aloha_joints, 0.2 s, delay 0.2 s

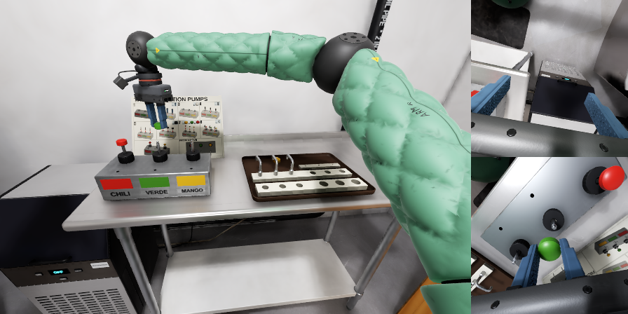R joints 116 8 -96 81 -65 92 -78, 757 184 1161, 0 0 -100, 51 86 0, 30. L joints 18 113 6 121 122 -98 31, 484 515 1201, 0 0 -100, 0 100 0, 110. Torso joints 555. Base. Head -6 27. Camera 151 -3 1343, 88 -10 -46, -10 -99 1
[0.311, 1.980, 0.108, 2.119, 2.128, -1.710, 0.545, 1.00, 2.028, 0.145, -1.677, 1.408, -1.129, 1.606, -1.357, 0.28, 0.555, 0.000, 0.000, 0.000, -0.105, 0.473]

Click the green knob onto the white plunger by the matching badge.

[0.311, 1.980, 0.108, 2.119, 2.129, -1.710, 0.546, 1.00, 2.031, 0.121, -1.673, 1.392, -1.125, 1.605, -1.348, 0.00, 0.555, 0.000, 0.000, 0.000, -0.102, 0.472]
